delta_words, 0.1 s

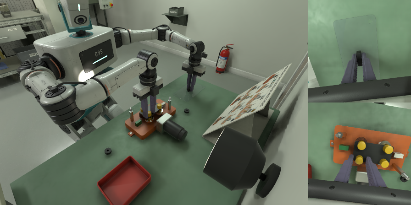R -28 492 522, 0 100 0, 69 0 73, 36. L 222 556 810, 0 100 0, 73 0 -68, 13. Base. Camera 575, -1 64 77, 100 1 0

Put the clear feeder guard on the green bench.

R near 1 close 36 L tipaway 0 open 23 B500500500
